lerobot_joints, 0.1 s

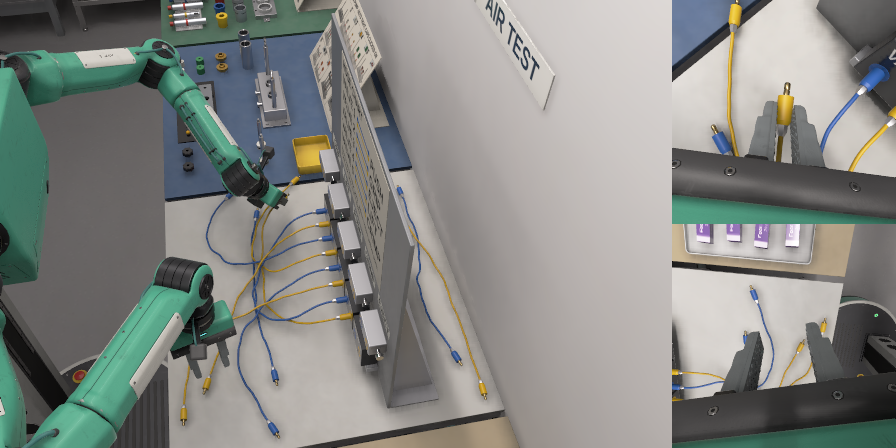R joints 102 71 -105 131 -97 91 -44, 433 -348 334, 5 -16 -99, -97 -25 -1, 40. L joints 63 38 -97 96 30 -79 111, 625 253 91, 46 35 -82, 61 -79 0, 14. Torso joints 830. Base. Camera 540 -935 1355, 13 64 -76, 98 -19 0
{"right_j1.pos": 101.8, "right_j2.pos": 71.1, "right_j3.pos": -105.0, "right_j4.pos": 131.5, "right_j5.pos": -97.0, "right_j6.pos": 91.4, "right_j7.pos": -44.4, "right_grip.pos": 37, "left_j1.pos": 63.2, "left_j2.pos": 38.4, "left_j3.pos": -97.4, "left_j4.pos": 96.5, "left_j5.pos": 30.0, "left_j6.pos": -79.4, "left_j7.pos": 111.3, "left_grip.pos": 12, "t1.pos": 829.7, "forward.pos": 0.0, "left.pos": 0.0, "turn_left.pos": 0.0}

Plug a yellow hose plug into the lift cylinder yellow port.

{"right_j1.pos": 101.8, "right_j2.pos": 71.1, "right_j3.pos": -105.0, "right_j4.pos": 131.5, "right_j5.pos": -97.0, "right_j6.pos": 91.4, "right_j7.pos": -44.5, "right_grip.pos": 37, "left_j1.pos": 64.4, "left_j2.pos": 40.2, "left_j3.pos": -98.4, "left_j4.pos": 102.8, "left_j5.pos": 28.6, "left_j6.pos": -78.5, "left_j7.pos": 107.1, "left_grip.pos": 0, "t1.pos": 829.7, "forward.pos": 0.0, "left.pos": 0.0, "turn_left.pos": 0.0}
